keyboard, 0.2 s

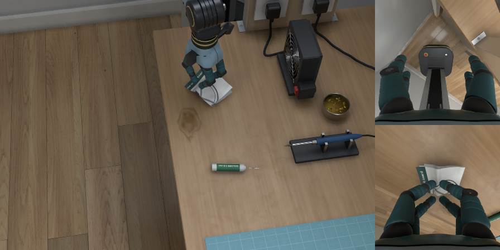R 29 1072 847, 0 100 0, 71 0 -70, 5, tips 19 -10 131, 19 11 131, -19 11 131, -19 -11 131. L 425 1020 1218, 0 100 0, -60 0 -80, 112, tips 19 66 131, 19 -66 131, -19 -66 131, -19 66 131. Camera 1121, -1 83 55, 100 1 0

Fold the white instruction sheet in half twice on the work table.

R> f7 w1 x5 thumb 0 3 0 index 0 -2 0 middle 0 -3 0 ring 0 3 0
